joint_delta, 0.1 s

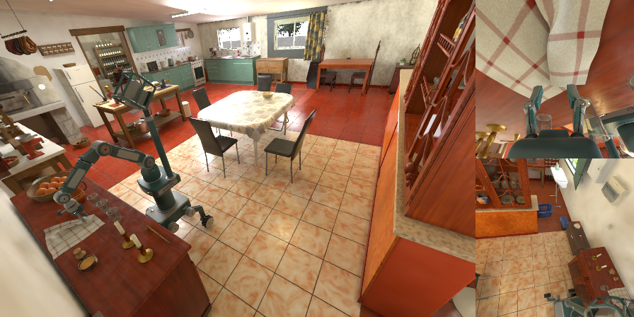R joints -6 36 86 8 64 38, 565 85 51, -11 11 -99, -59 -81 -2, 38. Base. Camera 614 1484 1000, -64 -53 -56, -58 81 -10

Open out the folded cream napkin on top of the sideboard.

R539476545519516451500
